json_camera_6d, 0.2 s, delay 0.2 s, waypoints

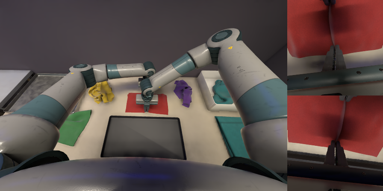R 20 104 735, 0 57 82, 100 2 -1, 4. L 29 -7 810, 0 56 83, -100 -2 1, 4. Base. Camera 679, 0 -57 -83
{"right": {"position": [0.020, 0.104, 0.735], "rotation": [0.026, -0.824, 0.566, 1.000, 0.023, -0.014], "gripper": 0.004}, "left": {"position": [0.029, -0.007, 0.810], "rotation": [-0.025, 0.826, -0.563, -1.000, -0.021, 0.014], "gripper": 0.004}, "base": [0.000, 0.000, 0.000]}

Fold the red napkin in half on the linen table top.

{"right": {"position": [0.020, 0.106, 0.736], "rotation": [0.028, -0.822, 0.569, 1.000, 0.022, -0.017], "gripper": 0.000}, "left": {"position": [0.029, -0.007, 0.812], "rotation": [-0.023, 0.823, -0.568, -1.000, -0.020, 0.012], "gripper": 0.000}, "base": [0.000, 0.000, 0.001]}
